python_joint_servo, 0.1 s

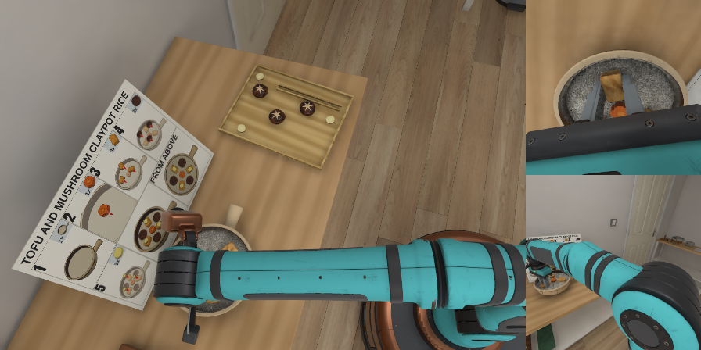R joints -12 8 94 0 78 78, 722 144 69, 0 0 -100, 91 42 0, 25. Camera 528 192 898, 17 -37 -91, -97 -25 -8
arm.servo_j([-0.214, 0.141, 1.634, 0.001, 1.366, 1.355])
arm.gripper.move(0.025)

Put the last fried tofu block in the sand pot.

arm.gripper.move(0.035)
